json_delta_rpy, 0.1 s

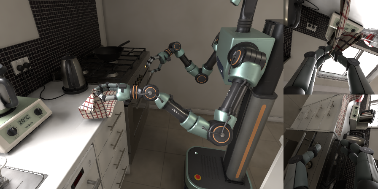R 546 -129 1001, 63 59 -51, 37 35 86, 52, tips 0 -35 146, 12 34 147, -12 34 147. L 690 398 1075, 99 10 -3, -10 94 -31, 0, tips 0 7 146, 12 -4 148, -12 -5 147. Camera 345 1008 1432, 20 -85 -49, -97 -22 -2

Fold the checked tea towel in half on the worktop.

{"left": {"position": {"x": 0.4, "y": -14.9, "z": 1.9}, "rotation": {"roll": 4.2, "pitch": 0.1, "yaw": -1.1}}}
